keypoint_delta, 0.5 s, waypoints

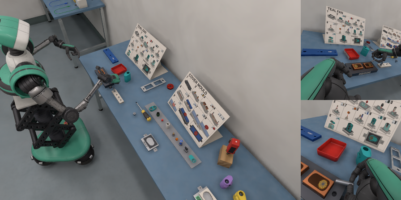R -284 1192 1161, -23 93 30, 78 -1 63, 0, tips 18 36 106, 19 56 108, 7 44 68, -10 41 60, -22 40 55. L -599 1089 1328, 37 58 -73, -89 0 -45, 30, tips 15 -16 125, 15 -78 125, 6 -44 75, -10 -40 66, -22 -39 60. Base. Camera 1237, 1 77 63, 100 -1 0

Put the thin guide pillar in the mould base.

R505508496491494510491494509t501502499i500498499m500500500r500500500l500500500 L500500500496500498504500502t500500500i500500500m500500500r500500500l500500500
